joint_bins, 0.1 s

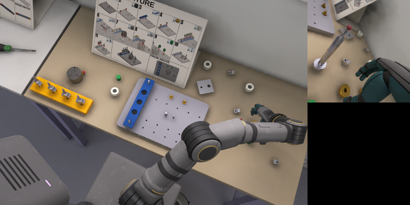R joints 18 49 -37 73 67 77 -109, 506 -251 54, 0 0 -100, 76 65 0, 49, tips 13 9 104, 18 70 105, 4 70 105. Torso joints 505. Base. Camera 9 -63 1126, 34 16 -93, 44 -90 1

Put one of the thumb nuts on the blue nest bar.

128 128 129 128 128 127 127 153 128 128 128 128 128 128 128 128 128 128 128 128 128
